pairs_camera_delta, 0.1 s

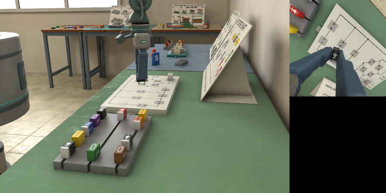R -12 -70 1002, 1 95 32, -14 -31 94, 17. Base. Camera 356, -2 -95 -32

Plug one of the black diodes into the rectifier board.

position x=+16 y=-15 z=+45 rotation rx=+1.0 ry=+16.7 rz=+5.3 grip=-17
